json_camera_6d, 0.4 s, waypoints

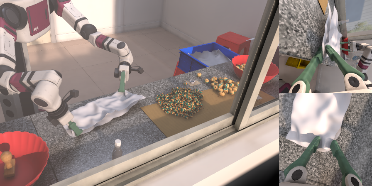R -241 130 965, 25 60 76, 67 47 -58, 32. L -83 -10 1197, -7 82 -57, 6 -57 -82, 1. Camera 1433, 8 -83 -56
{"right": {"position": [-0.241, 0.130, 0.965], "rotation": [0.703, -0.654, 0.280, 0.666, 0.468, -0.582], "gripper": 0.032}, "left": {"position": [-0.083, -0.010, 1.197], "rotation": [0.996, 0.086, 0.010, 0.058, -0.570, -0.820], "gripper": 0.001}}

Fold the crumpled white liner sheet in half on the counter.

{"right": {"position": [-0.244, 0.133, 0.970], "rotation": [0.709, -0.649, 0.275, 0.664, 0.482, -0.572], "gripper": 0.023}, "left": {"position": [-0.082, -0.009, 1.197], "rotation": [0.996, 0.086, 0.011, 0.058, -0.569, -0.820], "gripper": 0.001}}
